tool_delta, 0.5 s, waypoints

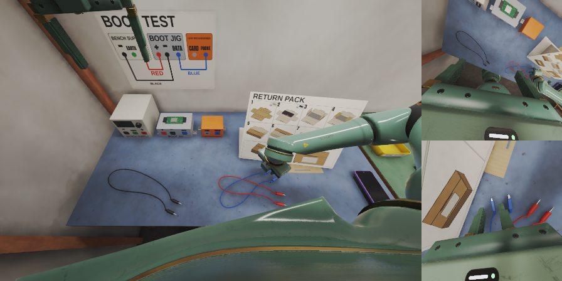R 251 558 245, 22 97 13, 50 0 -86, 30. L -194 135 296, 0 100 1, 97 0 23, 110. Base. Head -13 55. Camera 602, 0 82 57, 100 0 0

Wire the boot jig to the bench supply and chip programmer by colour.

R501493522500499501500 L500500500500500500500 B500500500
